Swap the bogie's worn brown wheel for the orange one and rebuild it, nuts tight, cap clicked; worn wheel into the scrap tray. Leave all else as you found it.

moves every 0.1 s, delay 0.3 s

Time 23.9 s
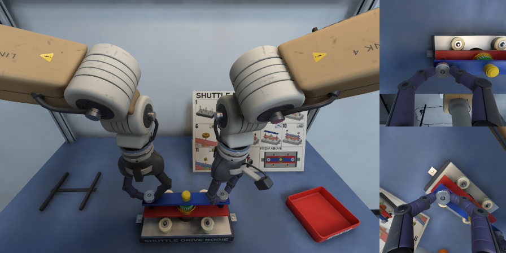C536 R522594311499600500429500430022t500481645i500519646e568498289 L476594310500600500599500515021t500519645i500481646e428506293

R500499499500443500500 L500499499500443500500e500503502
R500499499500443500500 L500499499500443500500e501500500
R500499498501443500500 L500499499501443500500
R500499498501443500500e497499498 L500499499501443500500e500500500
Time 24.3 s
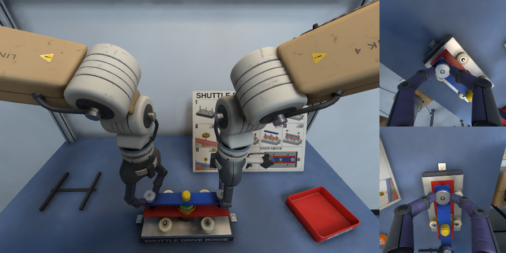C536 R522594311500600500501500400022t500481645i500519646e566495286 L476594310500600500558500582021t500519645i500481646e428506294

R500499499500443500500e500502502 L500499499500443499500e500499499
R500499499500444500500e500502502 L500499499500444500500
R500499498501444500500 L500499499500444500500e501500500
R500499498501444500500e499501501 L500499499500443500500
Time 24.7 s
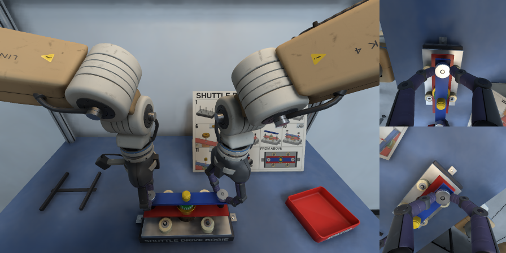C536 R522594311500600501574501432022t500481645i500519646e564492283 L476594310500600501480499598021t500519645i500481646e428507294

R500499499500444500500 L500499499501443500500e500502501
R500499499500444500500e501503503 L500499499501444500500e501499500
R500499498501443500500 L500499499500444500500
R500499499500443500500e501502503 L500499499500444499500e500503502
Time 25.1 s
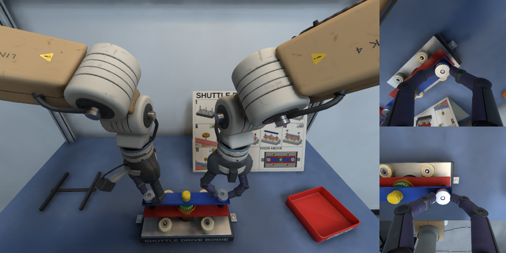C536 R522594311500600501600500506022t500481645i500519646e564492283 L476594310500600500415500553021t500519645i500481646e428506294

R500499499500443499500 L500499499500443499500e500499499
R500499499500447500500t500520492i500471487 L500499499500447500500t500480492i500530486
R500497499500467500500t500507498i500489497 L500497499500467500500t500493498i500511497
R500496499500490500500t500499500i500501500 L500496499500490500500t500501500i500499500
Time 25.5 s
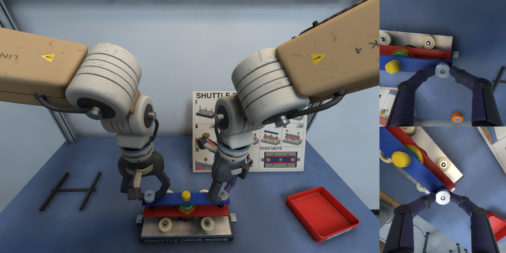C536 R522594311500600500565500576022t500481645i500519646e563492283 L476594310500600500403500476021t500519645i500481646e427507294

R500496499500520500500t500497500i500503500 L500496499500520500500t500503500i500497500
R500497498500543500500t500496499i500504499 L500497499500543500500t500504499i500495499e503492496
R501498499500555500500 L500498498500555500500
R501499499500557500500t500498500i500502500 L500499498500556500500t500502500
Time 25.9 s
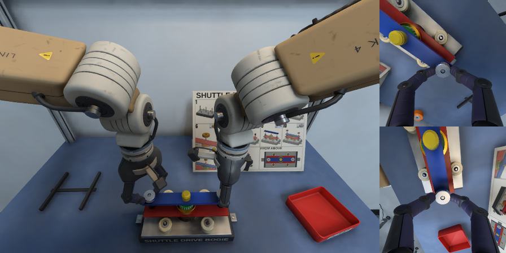C536 R522594311500600500521500598024t500479646i500520647e562491282 L476593310500600500425500433024t500521646i500480647e427507294

R500499499500557500500i500502500 L500499499500557500500i500498500
R500499499500556500500t500499501 L500499499500556500500t500501501e505491494
R500499498500556500500t500499500 L501499498500556500500
R500499498500556500500t500499500 L500498498501557500500t500501500
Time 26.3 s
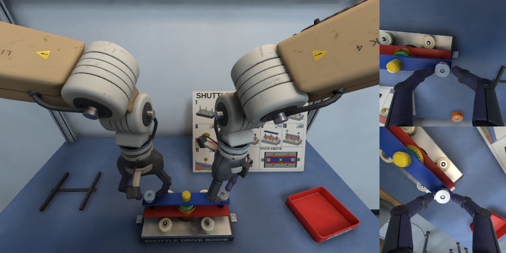C536 R522593311500600500579500561032t500476645i500524646e565493285 L476593310500600500400500496032t500525645i500476646e428504292

R500499499500556500500t500499500e503507506 L500498499501556500500i500499501
R500499499500556500500 L500499499500556500500
R500499499500557500500 L500499499500556501500
R500499499500556500500 L500498499500556501500e507491493
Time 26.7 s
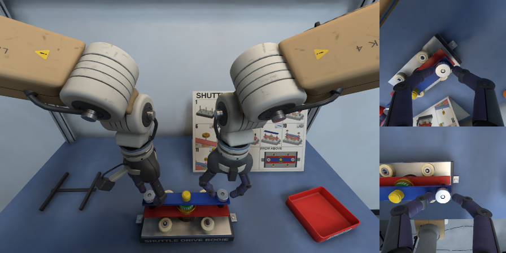C536 R522593311500600500599500485034t500474646i500525646e568497288 L476593310500600500429500570034t500526646i500475646e429500290

R500499499500556500500 L500498499500556500500
R500499498500556500500 L500499499500557500500
R500499498500556500500 L500499499500557500500
R500499499500556500500e501507505 L500499499500556500500e508493493
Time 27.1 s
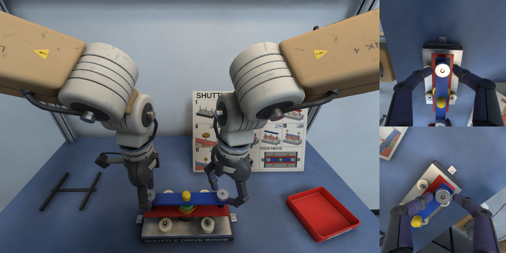C536 R522593311499600500558501418035t500474646i500525646e570500290 L476593310500600500501500600036t500526646i500474647e431497287

R500499499500556500500 L500499498500555500500
R500499499500556500500 L500498498500555500500
R500499499499557500500 L500498499500557500500
R500499499499557500500e500502501 L500499500500557500500e502499499
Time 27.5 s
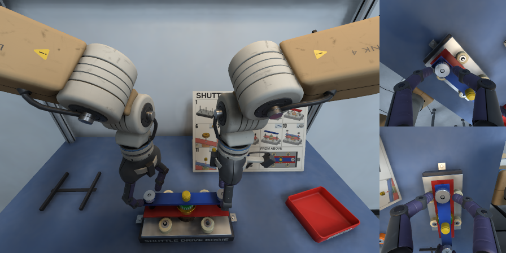C536 R522593311499600501480501402035t500474646i500525646e571504293 L476593310500600500574500567036t500526646i500474647e434494284

R500499498500556500500 L500499499500556500500e499502503
R500498498500556500500e500501501 L500499498500556500500
R500499499500557500500e500500500 L500499499500557500500e501500500
R500499499500556501500 L500499499500556500500e499503502
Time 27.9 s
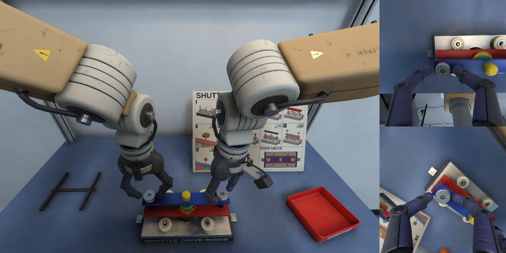C536 R522593311500600500415500447035t500474646i500525646e572506294 L476593310500600500600501494036t500526646i500474647e436491282

R500499499500557500500e500499499 L500498499500557500500
R500499499500554500500t500504500i500496500 L500499499500554500500t500496500i500506499
R500500498500542500500e500502501 L500500499500542500500
R501501498500528501500t500504500 L500501498500528500500t500496500i500505500
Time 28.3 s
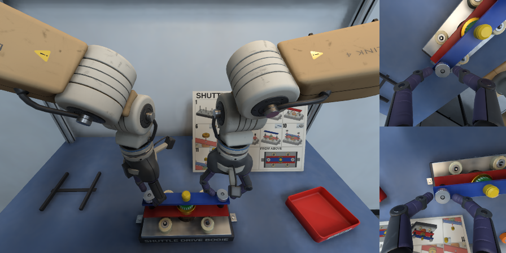C536 R522593311500600501403500524035t500474646i500525646e572506295 L476593310500600500565500424036t500526646i500474647e436492283

R500500499500514500500t500504500i500496500 L500500499500514500500t500496500i500504500
R500499499t500505500i500501500 L500499499t500496499i500506498
R500499499500500500500t500504499i500494499 Lt500486495i500521492
Rt500514494i500480492 Lt500477489i500533483
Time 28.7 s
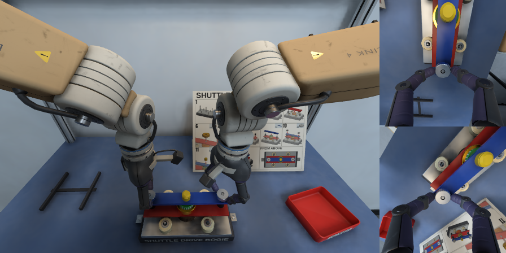C536 R522594311500600501435499576028t500477646i500523646e572507295 L476593310500600500509500400028t500523646i500478646e437490281

R500499499500498500500t500522489i500466484 L500499499500498500500t500476489i500534482
R499499499500491500500t500521490i500468485 L499498499500491500500t500478491i500532485
R499498499500481500500t500520492i500471487 L499498499500481500500t500480492i500529487
R499498499500465500500t500514495i500479492 L498498499500465500500t500482493i500527488
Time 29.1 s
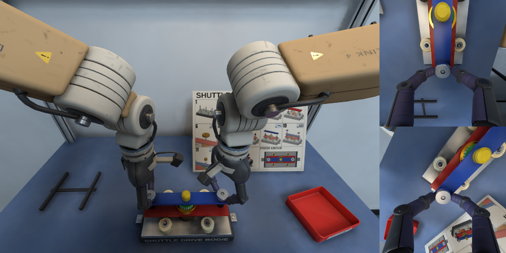C536 R522594311500600500438500578025t500479646i500521646e572507295 L476594310500600500505500400024t500521645i500480646e437490281

R499498498501451500500t500507498i500489497e497492496 L498498499501451500500i500526489
R499498498501446500500t500508498i500488497 L499498498501446500500t500485495i500523491
R500499498500444500500t500510497i500486496 L499498498500444500500t500483494i500524490
R500499498500443499500t500512496i500483494e495492494 L499499498500443500500t500484494
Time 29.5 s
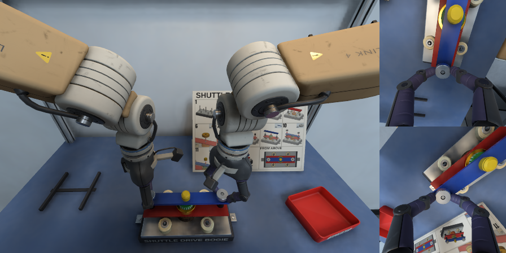C536 R522594311500600500418500558024t500480645i500520646e571506294 L476594310500600500532500405023t500520645i500481646e436491282

R500499499500444499500t500513495i500481493 L500499498500444500500
R500499498500444500500t500515494i500478491 L500498498500444500500i500524490
R500499499500444500500t500516494i500477491e496492495 L500499498500444500500e496507507
R500499499501444500500 L500499498501444500500
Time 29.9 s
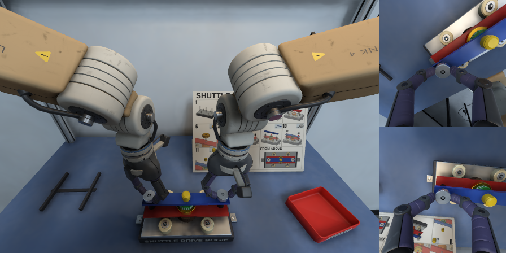C536 R522594311500600500401500483024t500480646i500521646e570503292 L476594310500600500590500456023t500521645i500480646e433494285

R500499498501443500500 L500499498501444500500
R500499498500444500500e494493494 L500499498500444500500
R500499498500444500500 L501499499500443499500
R500499499500443500500 L501499499500443500500
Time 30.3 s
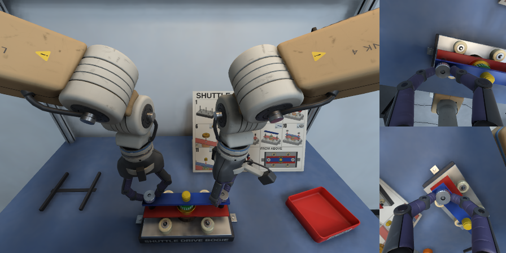C536 R522594311500600500445500417023t500480646i500520646e569499290 L476594310500600500594500535023t500521645i500480646e431497288

R500499498500444500500 L501499499500444500500e499507505
R500499498501443500500 L501499499500443500500
R500499499501444500500e491492492 L501499499501444500500
R500499499500444500500 L501499499501445500500
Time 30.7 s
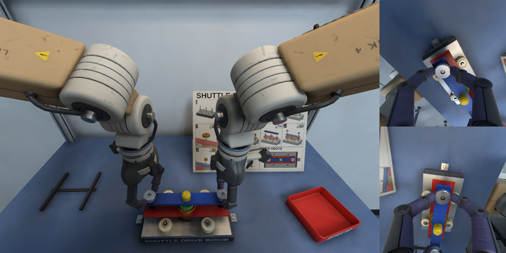C536 R522594311500600500521500402023t500480646i500520646e567496287 L476594310500600500540500592023t500521645i500480646e429501291

R500499499500443500500e496498497 L501499499500443500500
R500499499500443500500 L500499500500443499500
R500499499501443500500e500502502 L500499500500443500500e499506503
R500499499501443500500 L500499499501443500500e501499500
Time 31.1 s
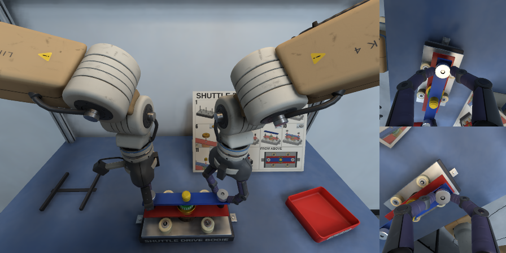C536 R522594311500600500585500448023t500480646i500520646e564493284 L476594310499600501462499592023t500521645i500480646e428504293

R500499499500443500500e501502503 L500499499501443500500
R500499499500443500500 L500499499500443500500e501500500
R500499499500444500500e502503502 L500499500500444499500e501500499
R500499499501444500500 L500499499500443500500
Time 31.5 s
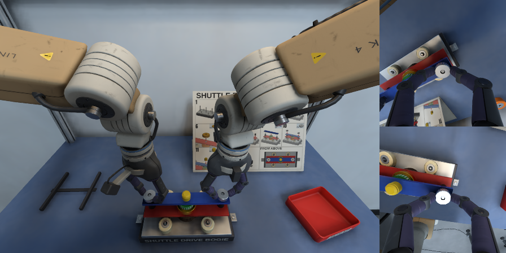C536 R522594311500600501597500525023t500480646i500520646e564492283 L476594310500600500407500536023t500520645i500480646e428506294

R500499499500447500500t500512496i500483494 L500499499500446500500t500488496i500518493e500503502
R500497499500465500500t500504499i500494499 L500498499500465500500t500496499i500506498
R500496499500490500500t500499500i500501500 L500496499501490500500t500501500i500499500
R500497499500520500500t500497500i500503500 L500496499500520500500t500503500i500497500
